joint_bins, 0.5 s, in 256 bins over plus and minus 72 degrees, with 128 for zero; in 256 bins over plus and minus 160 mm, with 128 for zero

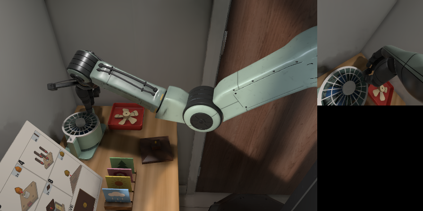R joints 12 40 70 -30 -89 54, 752 -238 863, 1 2 -100, 32 -95 -1, 27, tips 20 33 148, 31 79 150, 8 79 150, -13 48 80. Torso joints 581. Base. Camera 468 411 1426, 3 -76 -65, -100 -4 0

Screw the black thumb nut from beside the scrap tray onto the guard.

139 118 145 164 146 61 60 128 128 128 128 128 128 128 128 128 128 128 128 128 128 128 128
